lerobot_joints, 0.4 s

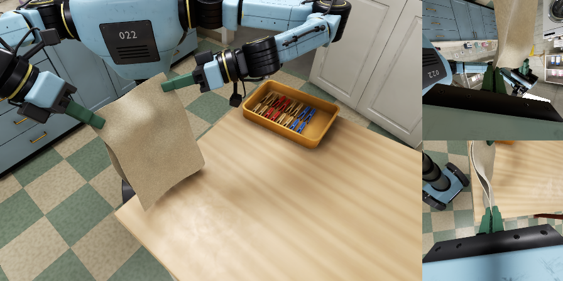R joints 104 26 -80 82 -57 81 -87, 460 -10 1160, -10 54 -83, 55 73 41, 3. L joints 84 73 -77 126 153 -41 -86, 346 119 1143, 2 -97 -24, 92 -8 39, 3. Torso joints 264. Camera 831 200 1511, -65 0 -76, 7 100 -5
{"right_j1.pos": 104.0, "right_j2.pos": 25.6, "right_j3.pos": -80.2, "right_j4.pos": 82.4, "right_j5.pos": -57.4, "right_j6.pos": 81.2, "right_j7.pos": -87.1, "right_grip.pos": 2, "left_j1.pos": 84.0, "left_j2.pos": 73.1, "left_j3.pos": -77.2, "left_j4.pos": 126.1, "left_j5.pos": 152.8, "left_j6.pos": -41.3, "left_j7.pos": -85.8, "left_grip.pos": 2, "t1.pos": 264.0}

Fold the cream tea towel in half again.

{"right_j1.pos": 104.7, "right_j2.pos": 19.8, "right_j3.pos": -81.9, "right_j4.pos": 73.8, "right_j5.pos": -56.1, "right_j6.pos": 86.7, "right_j7.pos": -87.7, "right_grip.pos": 0, "left_j1.pos": 63.2, "left_j2.pos": 72.5, "left_j3.pos": -62.8, "left_j4.pos": 123.2, "left_j5.pos": 163.8, "left_j6.pos": -41.6, "left_j7.pos": -91.6, "left_grip.pos": 0, "t1.pos": 264.9}
